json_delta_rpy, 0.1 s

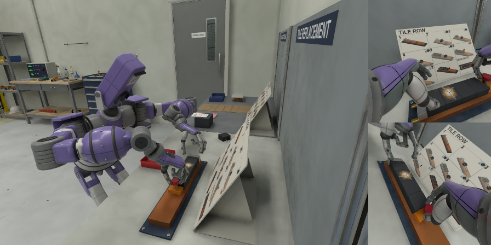R 597 -57 80, 0 -1 -100, 60 80 -1, 21, tips 15 29 124, 24 65 125, 5 66 125, -10 42 56. L 532 134 102, 35 -40 -85, -92 -34 -21, 68, tips 15 -5 124, 24 -88 126, 6 -88 125, -10 -40 66. Base. Camera 1081 -535 561, -62 70 -35, 76 65 -5

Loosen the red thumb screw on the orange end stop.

{"right": {"rotation": {"roll": -0.1, "pitch": 0.1, "yaw": 11.2}, "grip": 0.07, "thumb": {"thumb_x": 0.0, "thumb_y": -1.5, "thumb_z": 1.2}, "index": {"index_x": 0.1, "index_y": 2.5, "index_z": 0.9}, "middle": {"middle_x": 0.0, "middle_y": 1.6, "middle_z": 0.1}}}
